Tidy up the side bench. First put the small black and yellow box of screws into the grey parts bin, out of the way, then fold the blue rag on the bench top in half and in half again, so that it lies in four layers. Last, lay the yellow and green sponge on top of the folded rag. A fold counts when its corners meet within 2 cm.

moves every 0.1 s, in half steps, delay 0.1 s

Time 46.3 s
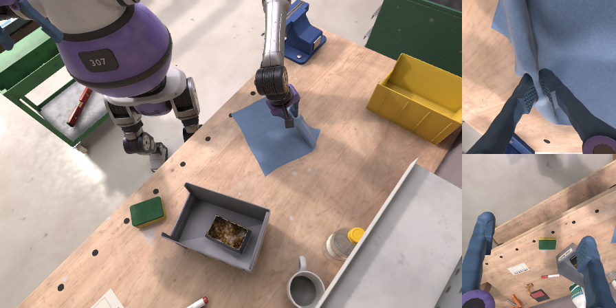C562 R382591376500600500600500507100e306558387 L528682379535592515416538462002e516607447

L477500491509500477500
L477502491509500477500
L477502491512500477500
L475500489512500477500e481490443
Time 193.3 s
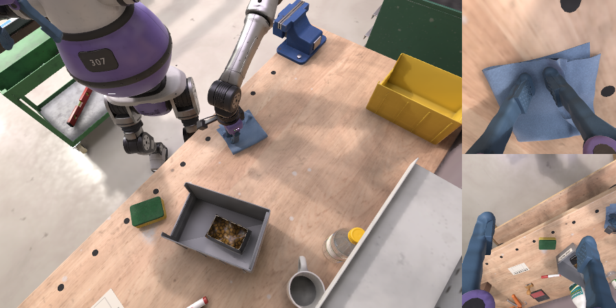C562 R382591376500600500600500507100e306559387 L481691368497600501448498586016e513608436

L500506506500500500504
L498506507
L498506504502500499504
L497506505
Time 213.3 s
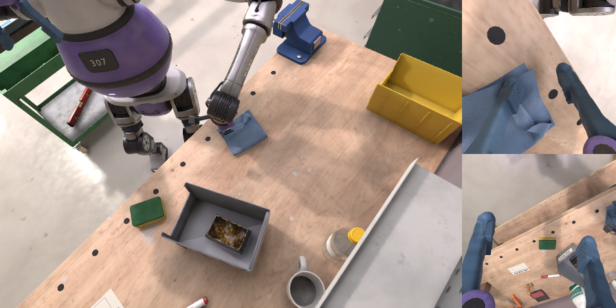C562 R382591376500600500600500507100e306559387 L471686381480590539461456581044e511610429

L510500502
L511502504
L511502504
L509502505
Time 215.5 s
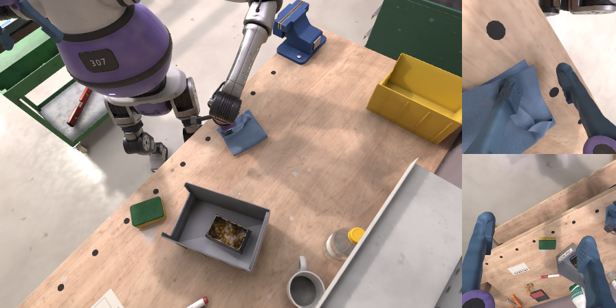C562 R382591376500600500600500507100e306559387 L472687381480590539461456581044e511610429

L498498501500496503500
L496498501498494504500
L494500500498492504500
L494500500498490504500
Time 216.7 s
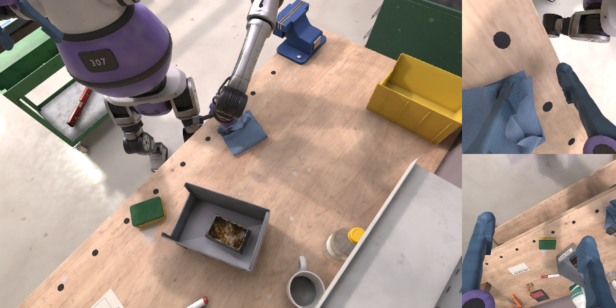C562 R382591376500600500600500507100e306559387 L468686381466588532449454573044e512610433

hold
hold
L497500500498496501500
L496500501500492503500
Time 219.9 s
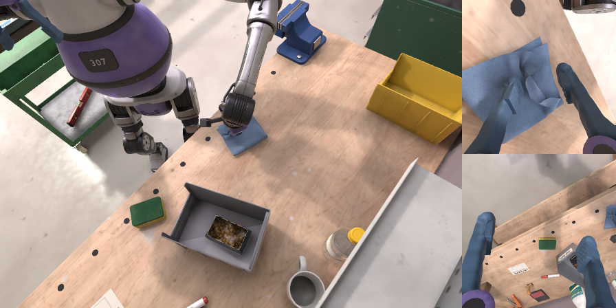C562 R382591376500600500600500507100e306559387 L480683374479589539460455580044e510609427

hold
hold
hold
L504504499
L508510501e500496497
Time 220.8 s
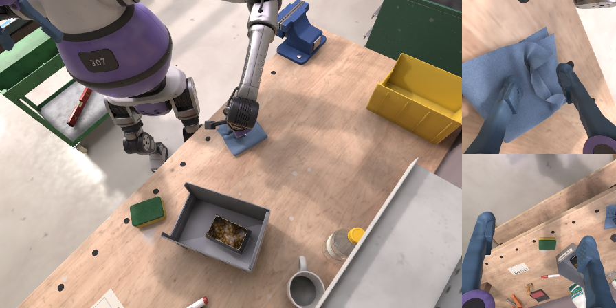C562 R382591376500600500600500507100e306559387 L483685374479590539461456580044e510609427

L502504506
L501502507
L498502507
L498502504
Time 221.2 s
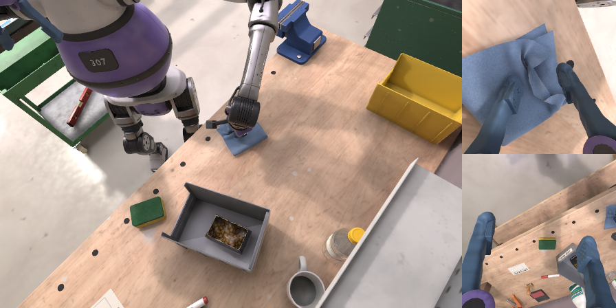C562 R382591376500600500600500507100e306559387 L483686376479590539460456580044e510609428

L500500503
hold
hold
hold
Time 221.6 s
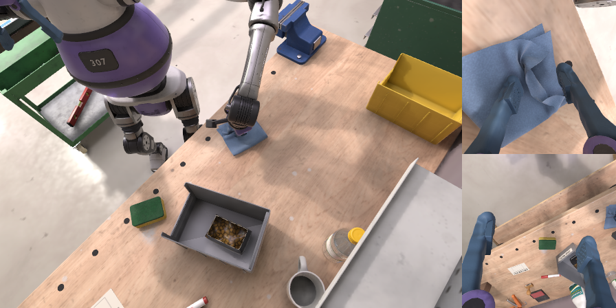C562 R382591376500600500600500507100e306559387 L483686377479590539460456580044e511609429

L498500501
L497502505
L497502505
L497500505
L496500508
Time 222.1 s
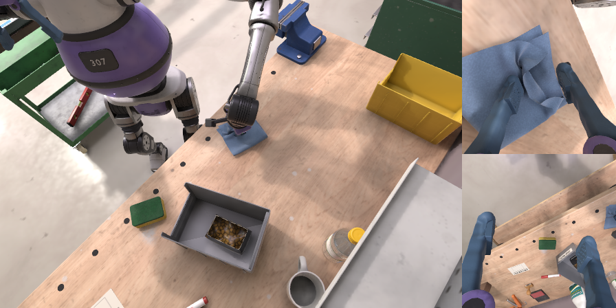C562 R382591376500600500600500507100e306559387 L482687378479590539460456580044e511610429

L496498508
L498496507
L500496506
L498498507
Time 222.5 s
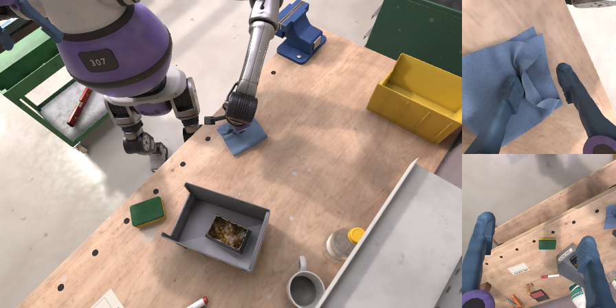C562 R382591376500600500600500507100e306559387 L482686379479590539460456580044e512609431

L495498507
L495496507
L496498508
L498498510
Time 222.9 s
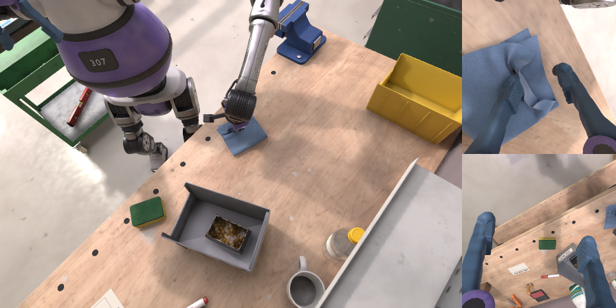C562 R382591376500600500600500507100e306559387 L481685381479590539460456580044e512609432

L498498507
L498498504
hold
hold
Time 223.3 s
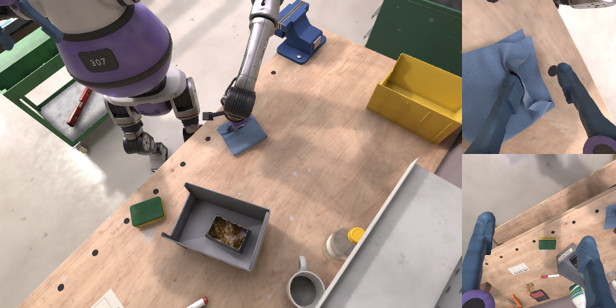C562 R382591376500600500600500507100e306559387 L480685382479590539460456580044e512609433

hold
L498500501
L497500505
L496500508
L496500508
L498500507
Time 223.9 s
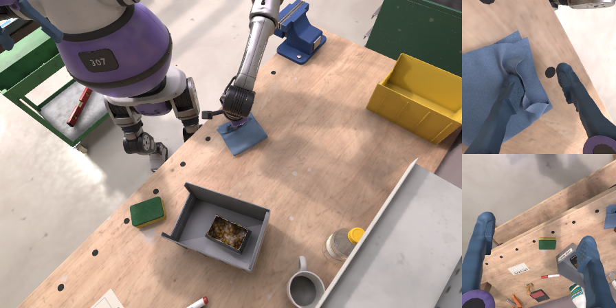C562 R382591376500600500600500507100e306559387 L480685384479590539460456580044e513609435

L499500508
L499500511
L498502510
L496502508
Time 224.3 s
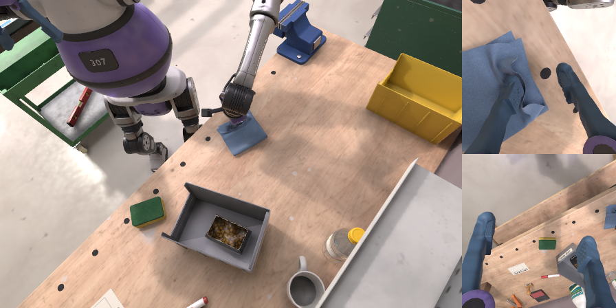C562 R382591376500600500600500507100e306559387 L479685386479590539460456580044e513609436

L495500509
L498500510
L498500507
L498500504
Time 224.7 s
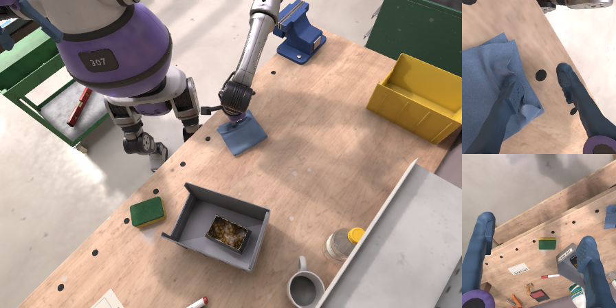C562 R382591376500600500600500507100e306559387 L478685388479590539460456580044e514609438

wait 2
L500502503
L498502504
L497502505
L497502505
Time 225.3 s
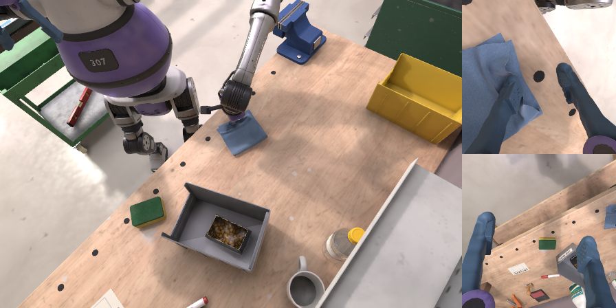C562 R382591376500600500600500507100e306559387 L478686388479590539460456580044e514610438

L495502504
L495502504
L495502504
L497502505
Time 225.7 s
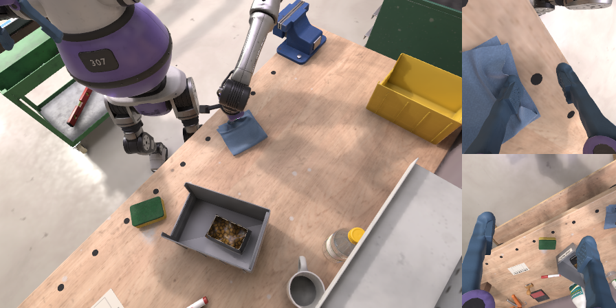C562 R382591376500600500600500507100e306559387 L477686389479590539461456580044e514610439

L495502504
hold
L498500501
hold
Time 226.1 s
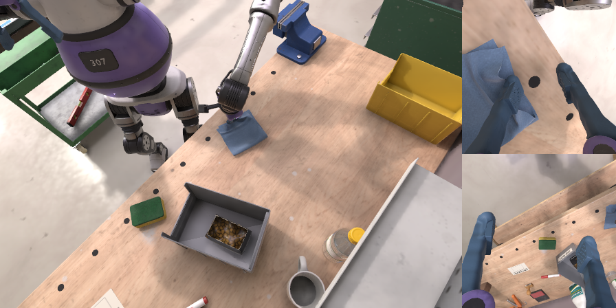C562 R382591376500600500600500507100e306559387 L476686390479590539460456580044e514610439

L500500500
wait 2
L500498500
L500494500
L500490500
L497488500
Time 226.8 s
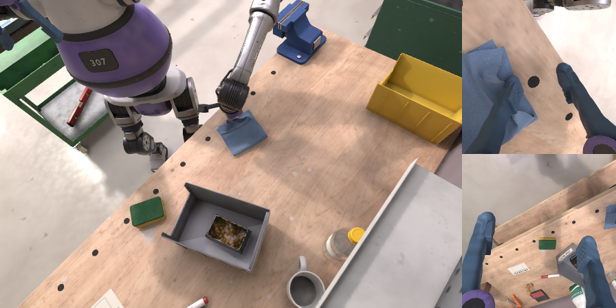C562 R382591376500600500600500507100e306559387 L476686390479590539460456580044e514610439

L496484498
L496482495
L494482492
L491482489
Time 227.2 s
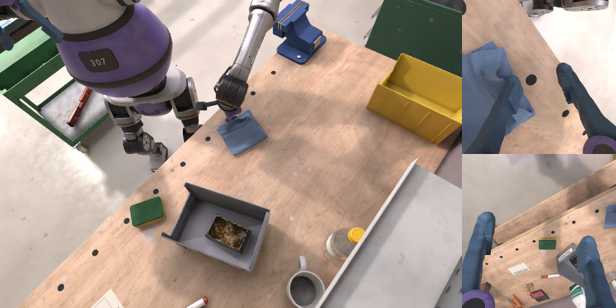C562 R382591376500600500600500507100e306559387 L476682389479590539460456580044e514609439

L491484486
L493488485
hold
hold
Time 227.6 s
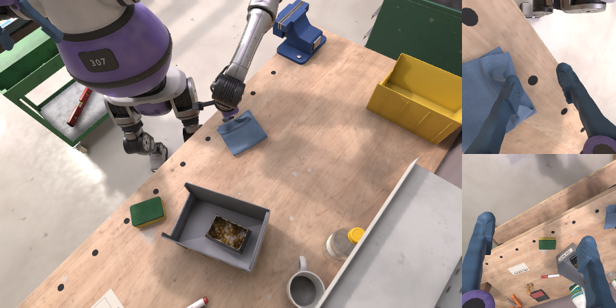C562 R382591376500600500600500507100e306559387 L474679387479590539461456580044e514608437

L500500500
hold
L502500499
L506498500502500496500
L513496503504500492500
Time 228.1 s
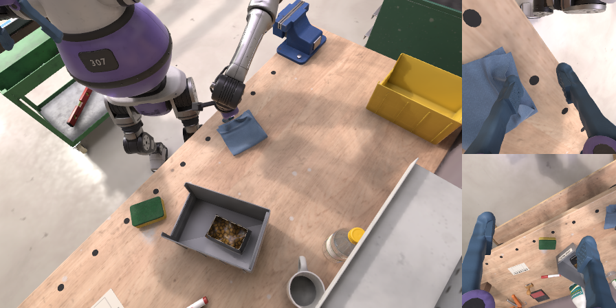C562 R382591376500600500600500507100e306559387 L474679387480590540460456580044e514608437

L517496504505500488500
L522498508507500484500
L526502509509502482500e495490491
L531504508509500482500
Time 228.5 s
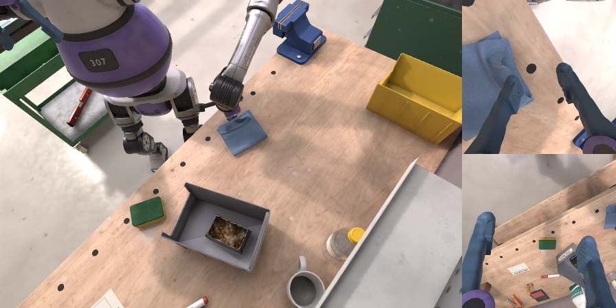C562 R382591376500600500600500507100e306559387 L479678388490589544455456578044e513607435

L528504508507500484500
L525506511507500484500
L522508510506500485500
L518510509505500488500
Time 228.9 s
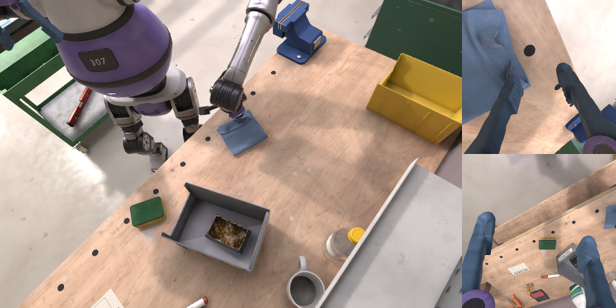C562 R382591376500600500600500507100e306559387 L485680390501587549450458576044e513607434

L512510508504500492500
L506508508502500496500
L505508506
L505508506
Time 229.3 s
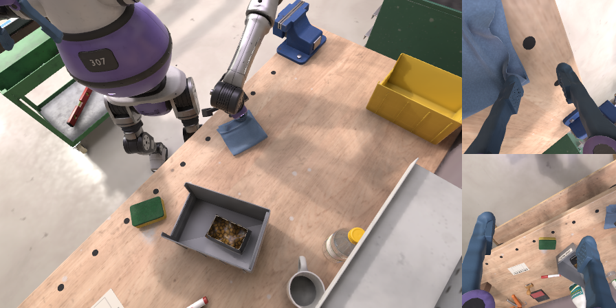C562 R382591376500600500600500507100e306559387 L487682392504586550448459575044e513607434

L504508507
L501506510
L501506507
L502506506
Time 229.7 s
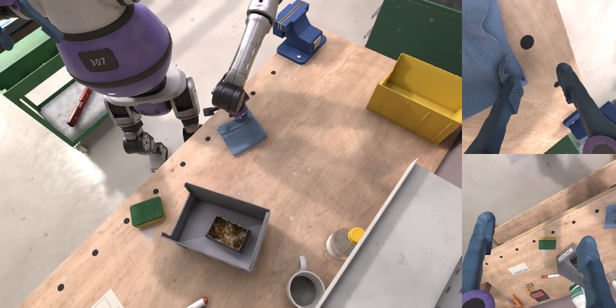C562 R382591376500600500600500507100e306559387 L487683393504586550448459575044e513608435

L503504503
L501502502
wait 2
L500502500
L498504501
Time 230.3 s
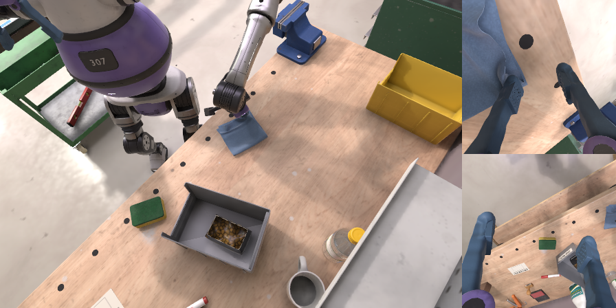C562 R382591376500600500600500507100e306559387 L488684394504586550448459575044e513608436

L498506501
hold
L501504502
L503506503
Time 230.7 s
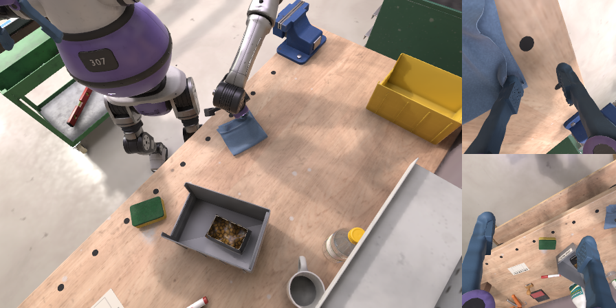C562 R382591376500600500600500507100e306559387 L487685394504586550448459575044e513608436

L505504503
L507500505
L505498506
L504498505
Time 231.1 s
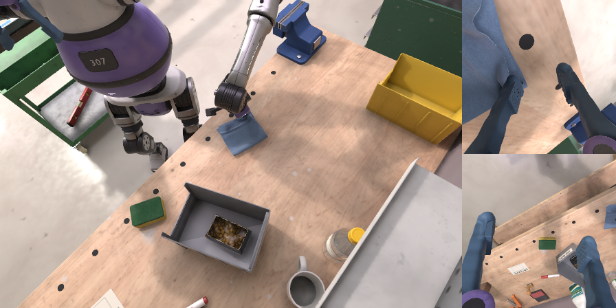C562 R382591376500600500600500507100e306559387 L488686395504586550448459575044e514609437

L504500505
L504500505
hold
hold
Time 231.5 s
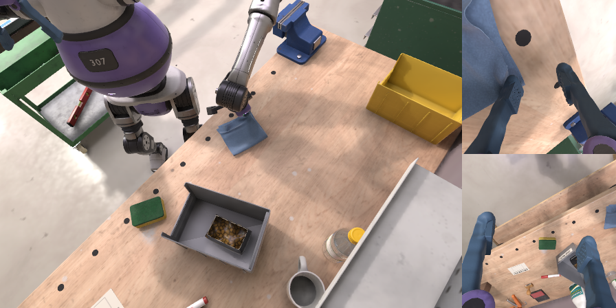C562 R382591376500600500600500507100e306559387 L489685396504586550448459575044e514609438

hold
L503500503
L504500505
L505500506
L505502506
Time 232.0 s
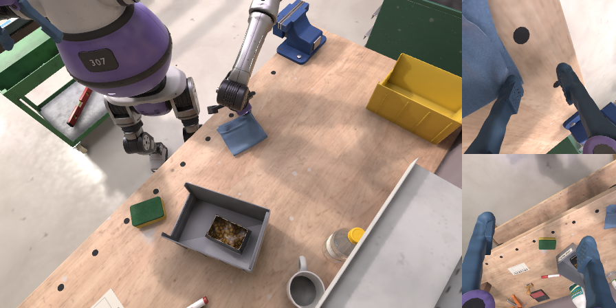C562 R382591376500600500600500507100e306559387 L490685397504586550448459575044e514609439

L504500505
L503500503
L504500502
L504500502
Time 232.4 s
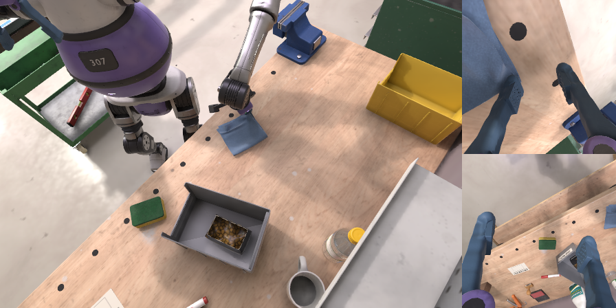C562 R382591376500600500600500507100e306559387 L491685398504586550448459575044e515609440

L503500500502500499500
hold
L500500500
hold
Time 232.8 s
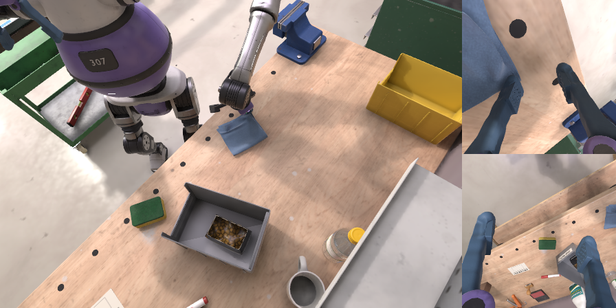C562 R382591376500600500600500507100e306559387 L491685398505586551448459575044e514609440

L500500500498500501500
L500500500495500509500
L501500502491500518500
L501504502490500522500
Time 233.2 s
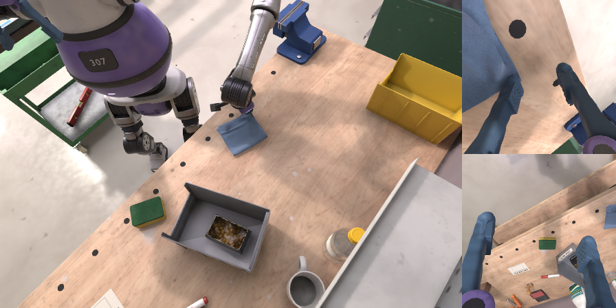C562 R382591376500600500600500507100e306559387 L491685398499588548451458576044e515609443

L501506502489500525500
L501504502491500523500
L501504502491500521500
L501504502493500514500
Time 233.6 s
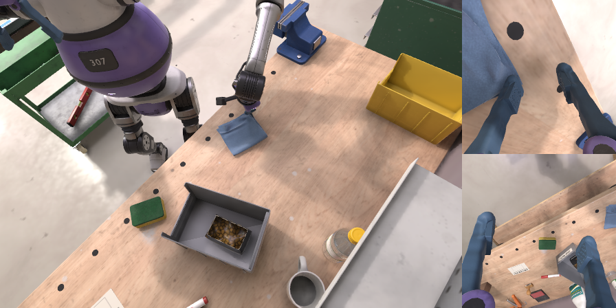C562 R382591376500600500600500507100e306559387 L492686398483590541459456580044e516609449

L500504500495500509500
hold
L502502499
hold
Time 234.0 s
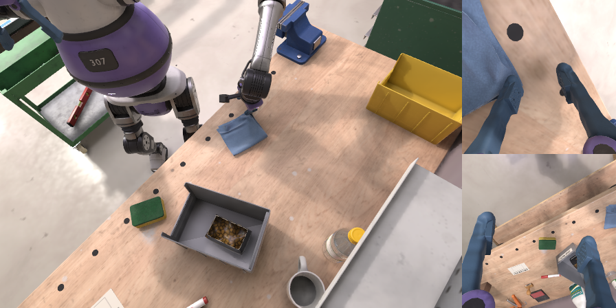C562 R382591376500600500600500507100e306559387 L492687398479590539460456581044e517610451

hold
hold
L500496500
L498492501
L499486498
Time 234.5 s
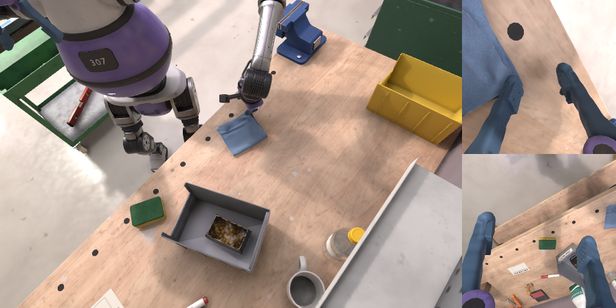C562 R382591376500600500600500507100e306559387 L492686398480590539460456581044e517610451

L499482496
L494480492
L487478488
L480476480
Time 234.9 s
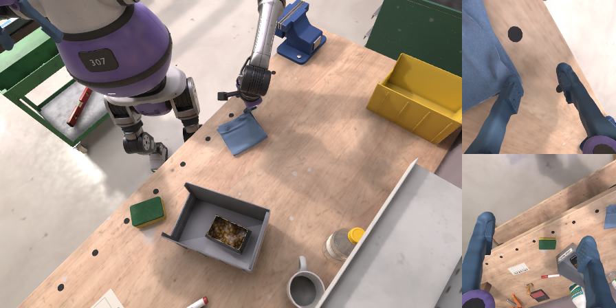C562 R382591376500600500600500507100e306559387 L490682397480590539460456581044e517609450

L472478473496500498500
L465484467495500497500
L459490461495500497500
Re498500501 L458494459493500498500e491490458
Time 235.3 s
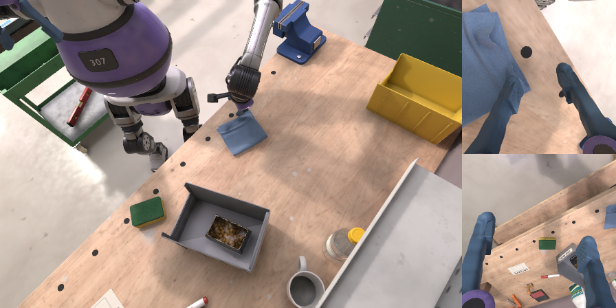C562 R382591376500600500600500507100e306559387 L483678389482591536460460582044e515608444

L460496458494500500500
L465496459496500498500
L470500465496500498500
L482502479
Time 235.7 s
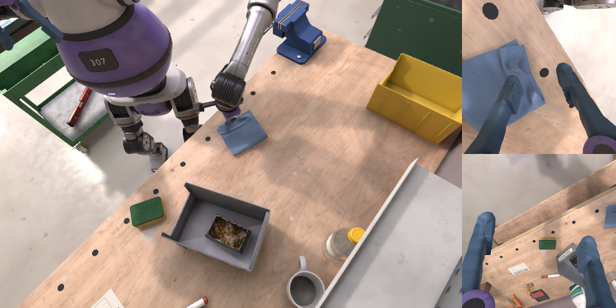C562 R382591376500600500600500507100e306558387 L475677381483593533459463583044e513606435

hold
hold
hold
L496500498499500498504
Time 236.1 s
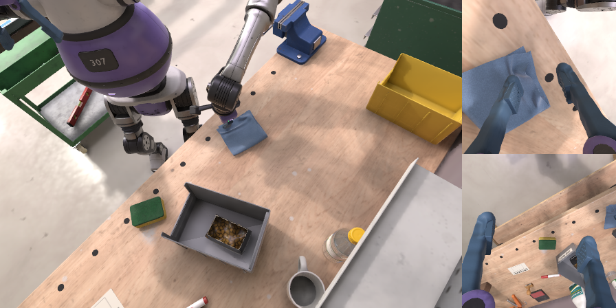C562 R382591376500600500600500507100e306558387 L474678380483593532459463584044e513607434

L489498496
L482496491497500500500
L476498487497502500506
L469498482496502498500
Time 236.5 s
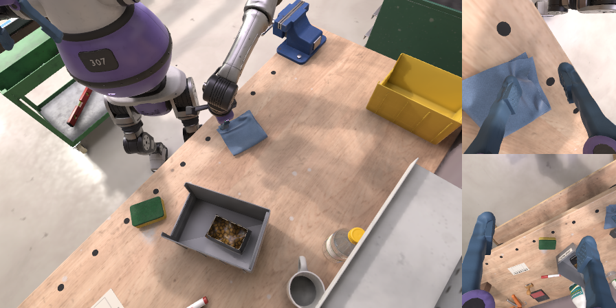C562 R382591376500600500600500507100e306558387 L470677378484594531459465584050e512606432

L465494474496502498505
L459490469495502497500
L452488465493502498506
L446486457493502498500
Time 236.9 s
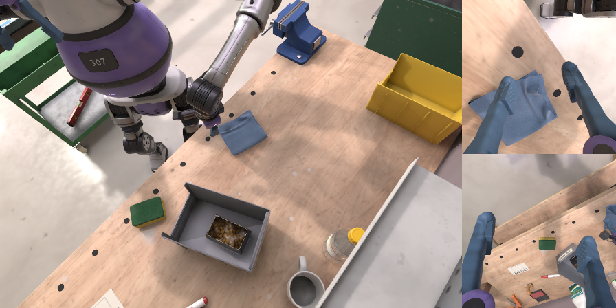C562 R382591376500600500600500507100e306558387 L461675371486595527460469586062e508605424

L442488450493502498506e468488443
L438488448492504496500e462482443
L437488446492504496507
L437488441492502496500
